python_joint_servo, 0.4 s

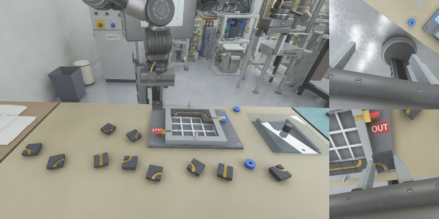R joints 100 17 -113 107 -68 4 13, 484 -132 952, -1 0 -100, -26 -97 1, 38. L joints 125 47 -121 118 -76 19 157, 460 340 1091, 0 0 -100, 0 -100 0, 110. Torso joints 783. Base. Camera 961 -277 1265, -77 28 -57, 33 94 2
right.servo_j([1.749, 0.304, -1.974, 1.863, -1.192, 0.070, 0.225])
right.gripper.move(0.038)
left.servo_j([2.190, 0.818, -2.106, 2.063, -1.323, 0.331, 2.746])
left.gripper.move(0.110)
torso.move(0.783)
base.move(0.000, 0.000, 0.000)

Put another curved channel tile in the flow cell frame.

right.servo_j([1.695, 0.132, -1.951, 1.639, -1.194, 0.098, 0.263])
right.gripper.move(0.027)
left.servo_j([2.190, 0.817, -2.105, 2.065, -1.322, 0.332, 2.748])
